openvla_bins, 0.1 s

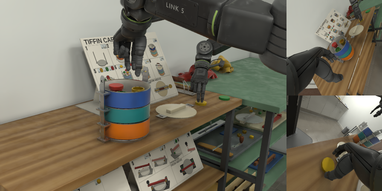R 237 7 1304, -4 96 27, -28 25 -93, 58, tips 13 4 104, 20 74 105, 6 75 105, -8 34 56, -17 33 50. L -21 -63 742, -3 96 29, 29 29 -91, 46, tips 13 -10 105, 20 -69 105, 6 -69 105, -8 -34 56, -18 -33 50. Base. Camera 414, 3 -95 -29

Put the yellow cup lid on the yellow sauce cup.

128 130 129 128 128 128 183 128 128 128 128 128 128 128 128 128 128 128 128 128 128 128 128 128 128 128 128 128 146 128 128 128 128 128 128 128 128 128 128 128 128 128 128 128 128 128 128
